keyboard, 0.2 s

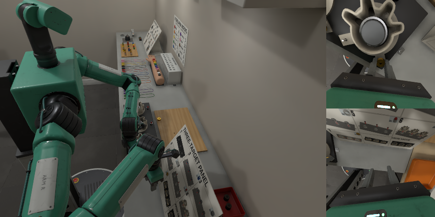R -24 702 419, 0 100 0, 48 0 -88, 38. L -144 881 707, 0 100 0, 57 0 -82, 22. Base. Camera 900, 2 62 78, 100 -3 0

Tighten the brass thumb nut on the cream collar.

L> r1 e22 x22
